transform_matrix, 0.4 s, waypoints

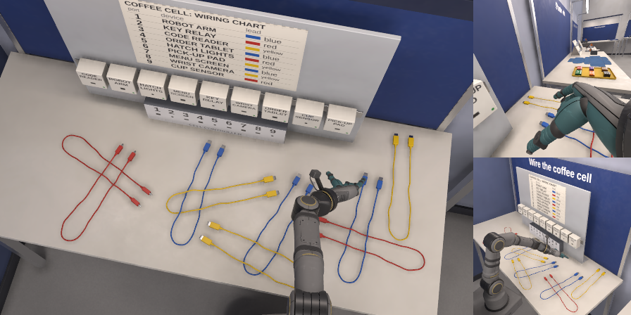R 520 -182 191, 75 -18 -64, -23 -97 0, 61, tips 13 -11 103, 13 89 104, 5 36 63. Base. Camera -20 151 1755, 37 -2 -93, -5 -100 0
matrix: 0.625 -0.230 0.746 0.520 -0.147 -0.973 -0.176 -0.182 0.766 0.000 -0.642 0.191; gripper: 0.061; thumb: 0.013 -0.011 0.103; index: 0.013 0.089 0.104; middle: 0.005 0.036 0.063
base: 0.000 0.000 0.000

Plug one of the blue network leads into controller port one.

matrix: 0.625 -0.230 0.746 0.521 -0.146 -0.973 -0.177 -0.181 0.766 0.002 -0.642 0.191; thumb: 0.013 -0.010 0.103
base: 0.007 0.067 -0.030
